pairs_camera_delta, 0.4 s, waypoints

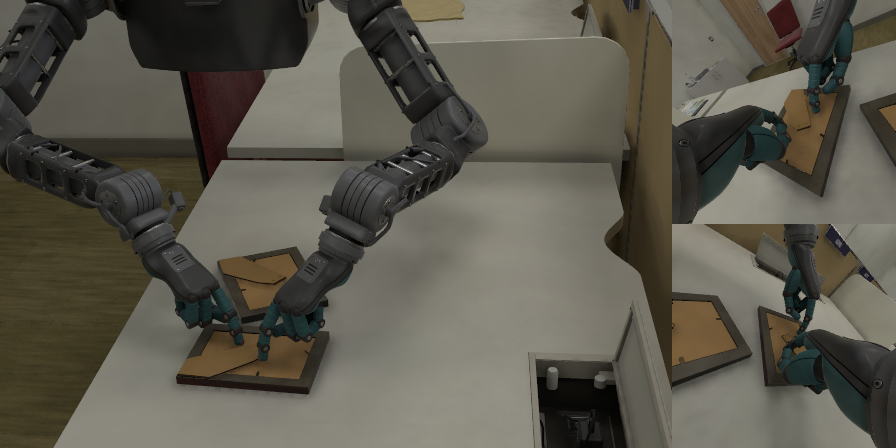R -195 156 1476, 9 90 43, 73 23 -64, 0, tips 33 78 94, 28 110 122, 5 40 64, -10 38 58. L -45 167 1409, 5 89 45, 79 -31 53, 0, tips 33 -78 94, 31 -106 123, 5 -40 64, -10 -38 59. Base. Camera 813, -5 -89 -45

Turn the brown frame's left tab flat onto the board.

R: position x=-2 y=+8 z=+8 rotation rx=+1.5 ry=-0.9 rz=+1.9 thumb thumb_x=+0 thumb_y=+0 thumb_z=+0 index index_x=-2 index_y=-10 index_z=+2 middle middle_x=+0 middle_y=+0 middle_z=+0 ring ring_x=+0 ring_y=+0 ring_z=+0 | L: position x=+14 y=-43 z=+67 rotation rx=+0.3 ry=+0.3 rz=-0.1 index index_x=-2 index_y=-3 index_z=-2 middle middle_x=+0 middle_y=+0 middle_z=+0 ring ring_x=+0 ring_y=+0 ring_z=+0 | base forward=+0 left=+0 turn_left=+0.0
